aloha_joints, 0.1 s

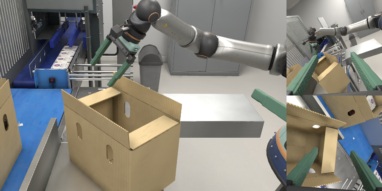R joints 92 24 -58 66 -128 95 -16, 659 -208 329, 57 -8 -82, 60 -64 48, 80. L joints 33 46 20 126 -55 79 -38, 320 175 440, 19 -98 -9, -91 -14 -39, 80. Torso joints 387. Camera 580 612 685, -5 -88 -47, -100 4 3
[0.584, 0.799, 0.347, 2.192, -0.952, 1.377, -0.665, 1.00, 1.607, 0.410, -1.017, 1.156, -2.232, 1.652, -0.286, 1.00, 0.387]

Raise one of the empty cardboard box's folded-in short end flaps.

[0.585, 0.799, 0.345, 2.192, -0.953, 1.377, -0.665, 1.00, 1.589, 0.414, -1.021, 1.159, -2.236, 1.635, -0.283, 1.00, 0.387]
